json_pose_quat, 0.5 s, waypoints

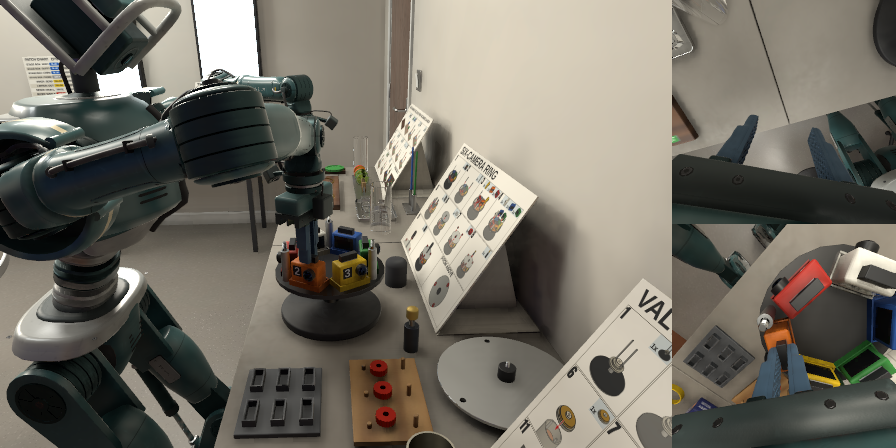R 379 -52 159, 0 1 -100, 51 86 1, 10. L 349 330 197, 0 0 -100, -51 -86 0, 62. Base. Camera 424 -774 505, 1 93 -37, 100 -2 -2
{"right": {"position": [0.379, -0.052, 0.159], "rotation": [0.002, 0.263, 0.965, 0.004], "gripper": 0.010}, "left": {"position": [0.349, 0.330, 0.197], "rotation": [0.001, 0.965, -0.263, 0.001], "gripper": 0.062}, "base": [0.000, 0.000, 0.000]}

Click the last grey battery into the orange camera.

{"right": {"position": [0.379, -0.053, 0.159], "rotation": [0.000, 0.264, 0.965, 0.000], "gripper": 0.024}, "left": {"position": [0.349, 0.329, 0.197]}, "base": [-0.001, 0.000, 0.000]}
